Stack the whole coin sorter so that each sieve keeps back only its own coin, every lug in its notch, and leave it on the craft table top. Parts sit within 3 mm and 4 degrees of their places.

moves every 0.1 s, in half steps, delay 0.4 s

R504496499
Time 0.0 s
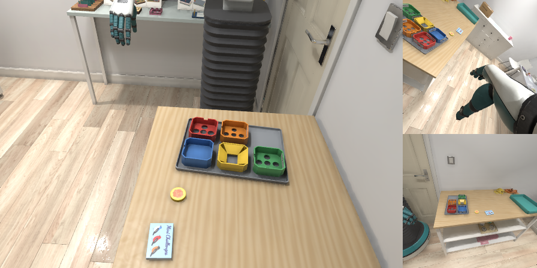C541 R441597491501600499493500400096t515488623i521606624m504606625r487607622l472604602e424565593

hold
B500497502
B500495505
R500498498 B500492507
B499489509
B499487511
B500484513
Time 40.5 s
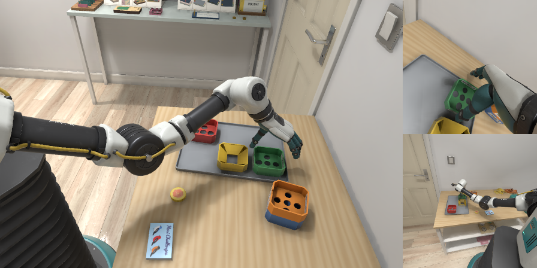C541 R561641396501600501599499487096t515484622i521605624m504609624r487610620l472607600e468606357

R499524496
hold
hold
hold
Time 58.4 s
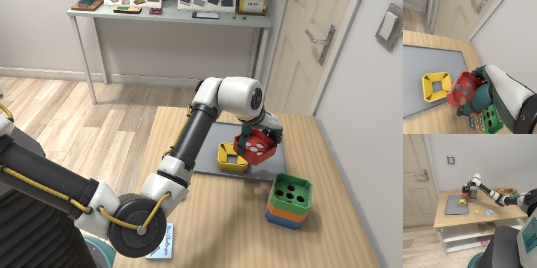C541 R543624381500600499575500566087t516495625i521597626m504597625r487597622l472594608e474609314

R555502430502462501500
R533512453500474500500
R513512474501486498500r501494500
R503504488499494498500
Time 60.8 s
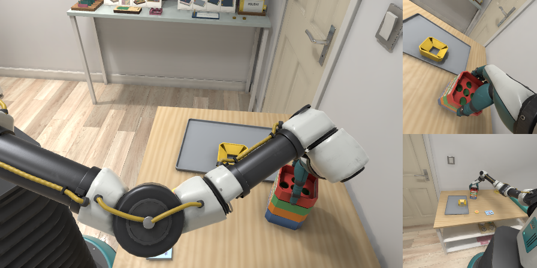C541 R563628353497600501532500595087t516494625i521597626m504597625r488596622l472593608e483589305

hold
hold
hold
hold
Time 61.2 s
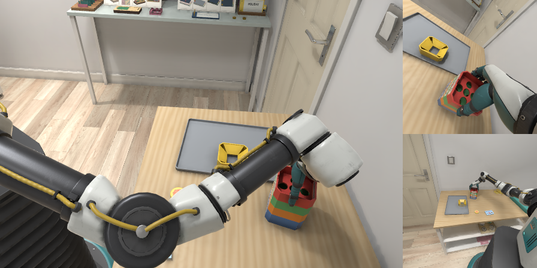C541 R562628353499600503532498595087t516494625i521597626m504597625r488597622l472593608e482588300

hold
Rt500515502i499491501m500494500r500497500
Rt501500500i500499500m500499500r500500501
Rt500498500i500502500m500502500r500502500l500502499
R496498499t500497499i500503500m500504500r500504500l500504498
Rt499490496i500511497m500514498r500511498l498516491
Rt499489495i500511496m500511498r500511498l499517490
R496496499t499495498l500511493
Ri500501499m500501500l500504497
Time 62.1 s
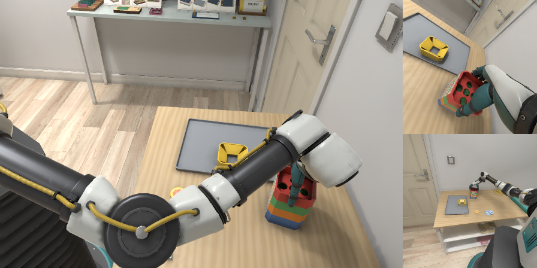C541 R562629353499600503531498595092t516492624i521600625m504598625r488598622l472594608e482588299

R496482499t500502501
R496460499l499503498
R487440509501498498500
R470434529501496498500
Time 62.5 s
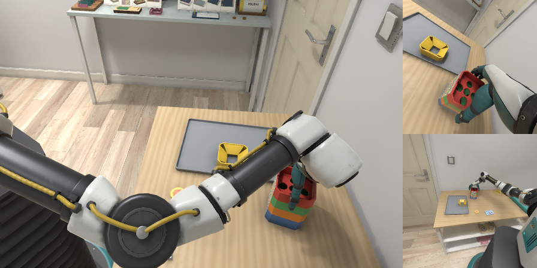C541 R562629353499600502531498595096t515483621i521611622m504610624r487610620l472606601e482588299

R453450554500494500500
R441474576500492500500
R435492591500490500500
R432498594498488499500
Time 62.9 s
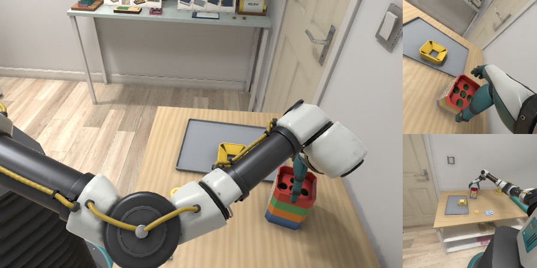C541 R561622354500600502531498595096t515484621i521609622m504610624r487610620l472607600e483586298

R435504593498488499500
R438518589500488500500
R439536583500490500500
R443550576500492500500
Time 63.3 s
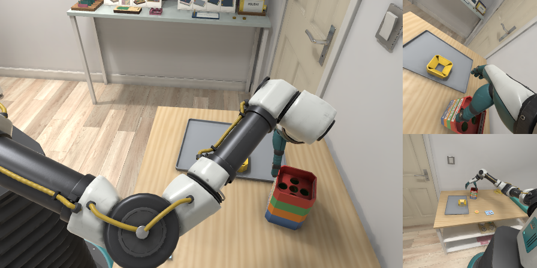C541 R549617371500600502524498597096t515484621i521609622m504610624r487610620l472608600e482590302

R449564567498492499500
R456576559498492499500
R469576541500494500500
R481562524
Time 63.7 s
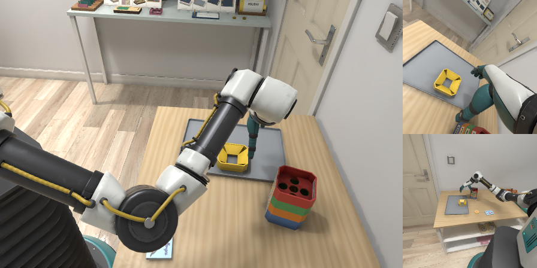C541 R537624388500600501517499598096t515484621i521609622m504610624r487610620l472608600e478603314

R492540508
R496518501
hold
hold
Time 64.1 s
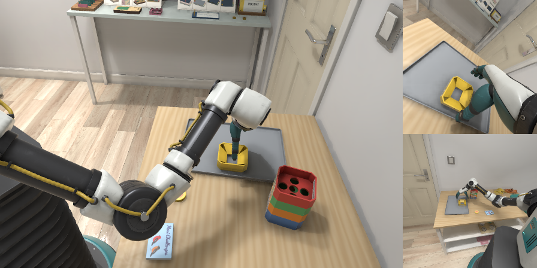C541 R531637397499600500513500599096t515484621i521609622m504610624r487610620l472608600e473611322

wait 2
R498514499
R498534499
R498546499
R500540500498498499500
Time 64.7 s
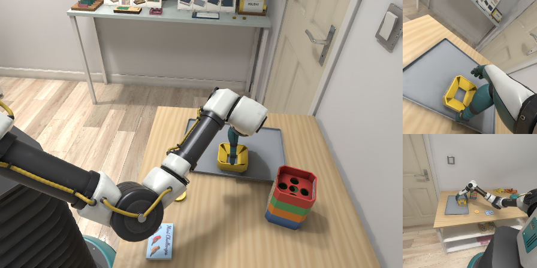C541 R531642398500600501513499599096t515484621i521609622m504610624r487610620l472608600e471613323

R498526499
hold
hold
hold
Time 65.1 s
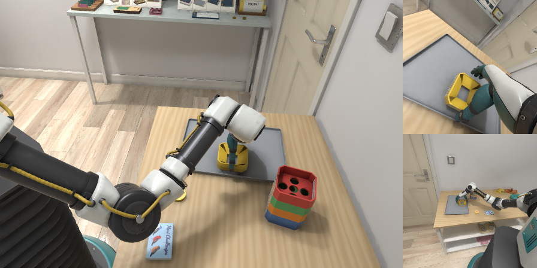C541 R531648398499600501513499599096t515484621i521609622m504610624r487610620l472608600e470615324

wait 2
Rt500505502i500497502m500494501r500495502l500494504
hold
Ri500496502r500496501
Rt500502501i500496502m500494501r500495500l500496502
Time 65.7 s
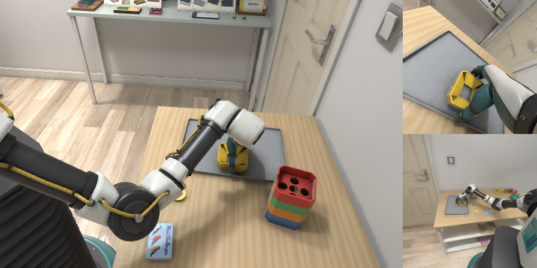C541 R531651398499600500513500599096t515484621i521609622m504610624r487610620l472608600e469616325

Rt500502501m500494500r500495500l500496502
Ri500497501m500495500r500495500
Rt500498499i501500500m500495500r500495500
Rm500495500r500495500l500499501
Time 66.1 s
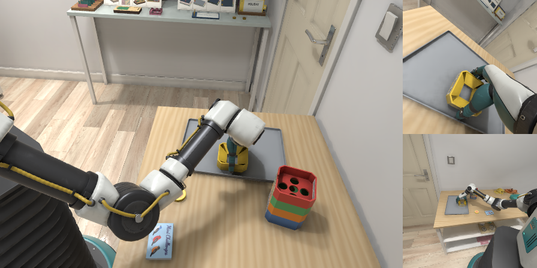C541 R531651398499600500513500599096t515489623i521605624m504603625r488603622l472601604e469616325

Ri500501500m500495500r500495500
Rt500507502i500501500m499500500r500498500l501498501
Rt500520504i499494501m500498500
Rt500532504i499487503m500495500
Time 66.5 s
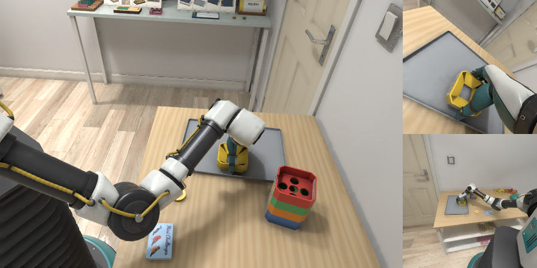C541 R531651398499600500513500599096t515487623i521603625m504597625r488597622l472598606e469616325

Rt500538503i499484504m500489500r500494501
Rt500536502
Ri500485503
R498484499m501488500
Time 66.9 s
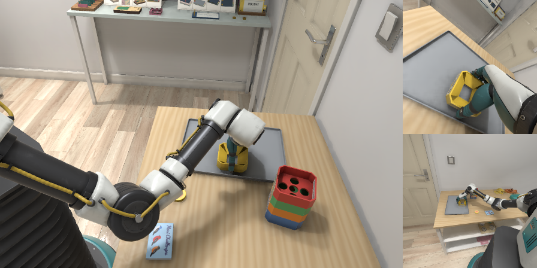C541 R531651398499600500513500599092t515492624i521602625m504596625r488596621l473596607e469616325

R499460502t500533502
R502432499
R506412491
R515406473500502500500
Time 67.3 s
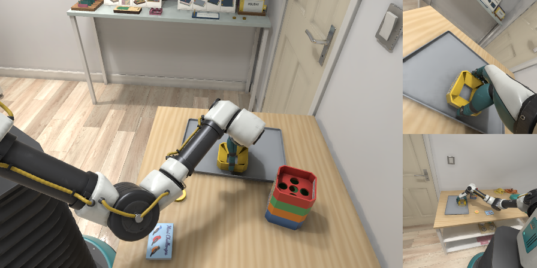C541 R531651398499600500513500599089t516494624i521601626m504596625r487596622l473596607e469616325

R529408454500506500500
R541416438500510500500
R544422433500510500500
R552430429500510500500
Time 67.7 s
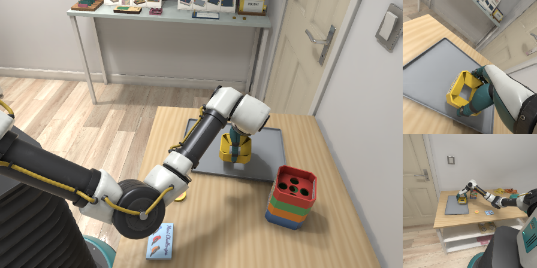C541 R533636396500600500513500599089t516494624i521601626m504596625r487596622l473596607e473610323

R559442424500510500500
R567458418500512500500t499533502
R566472414500512500500
R565482409500512500500
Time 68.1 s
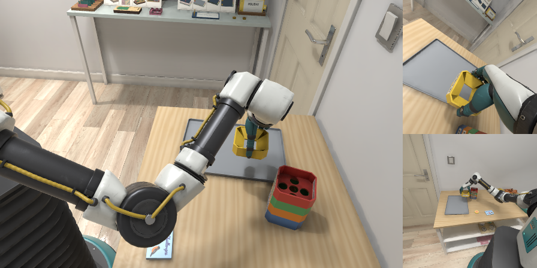C541 R541623385500600500518500598089t516494624i521601626m504596625r487596622l473596607e479602315

R561490406498512499500
R550498420498512499500
R531508444
R514510469501504498500
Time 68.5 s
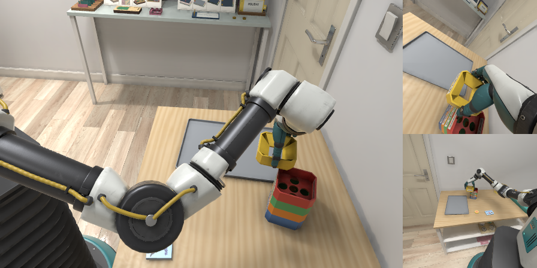C541 R554616369499600500526500597089t516494624i521601626m504596625r487596622l473596607e483591308

Rt498532502
R497498495
R496496499
hold
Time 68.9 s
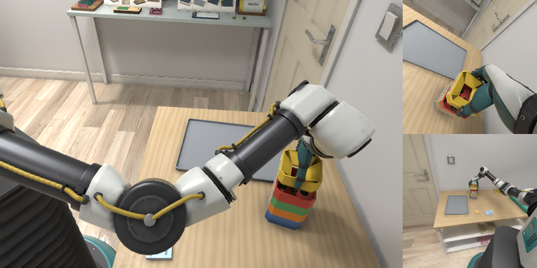C541 R564617354499600500532500595089t515494624i521601626m504596625r487596622l473596607e484586304

hold
R491496494513500505500
R488496489522500510500
R489498487520500509500
R493502494
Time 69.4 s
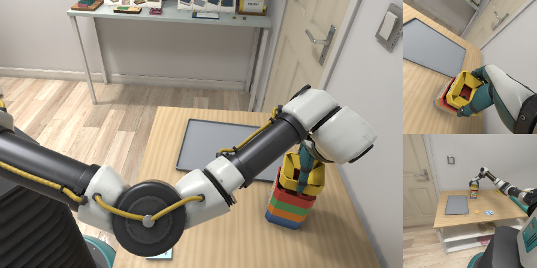C541 R564618354499600500533500595089t515494624i521601626m504596625r487596622l473596607e484586304

R494506500
R495504503
R497502497
R498500491498500499500
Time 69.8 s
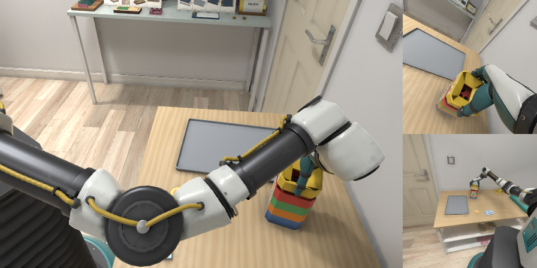C541 R563618353494599511533491594089t515494624i521601626m504596625r487596622l473596607e484583299

R498500491495500497500
R495502497491500496500
R494504500489500495500
R493504504487500495500
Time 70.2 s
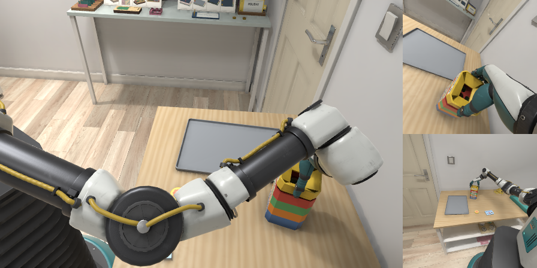C541 R563620352494599511533492594089t515494624i521601626m504596625r487596622l473596607e484584300

R495504505489500493500
R494502507491500494500t500531502m500487500
hold
R494498500
